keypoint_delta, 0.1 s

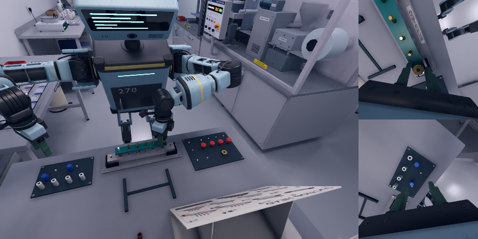R -473 506 413, 0 100 0, -88 0 47, 52. L -43 561 539, -1 100 0, 35 0 94, 36. Base. Camera 657, 4 63 77, 100 -6 0

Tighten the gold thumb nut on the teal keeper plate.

R500500500 L499500500478500503525500497
